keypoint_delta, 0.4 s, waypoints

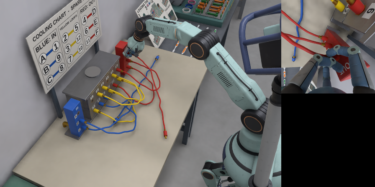R -66 1013 1262, -32 93 17, -82 -36 45, 16, tips 0 28 102, 9 -2 125, -10 -1 125. Base. Camera 2014, -1 72 69, 100 1 0

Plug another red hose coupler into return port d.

R507500496490495506513506493t500500499i484503489m517501489 B500500500
